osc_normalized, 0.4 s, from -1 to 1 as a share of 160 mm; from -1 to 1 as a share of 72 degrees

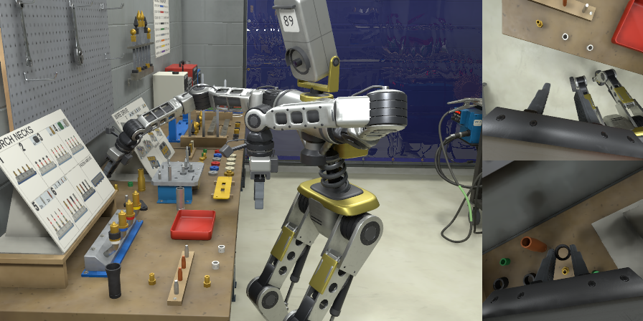R 583 -518 68, 40 -41 -82, -72 -70 0, 28. L 375 223 183, 0 0 -100, -46 -89 0, 47. Base. Camera 940 1171 618, -46 -84 -29, -88 47 1

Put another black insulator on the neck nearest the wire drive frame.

[0.002, 0.189, 0.055, 0.000, 0.000, 0.000, 0.65, 0.000, 0.000, 0.000, 0.000, 0.000, 0.000, 0.14, 0.000, 0.000, 0.000]
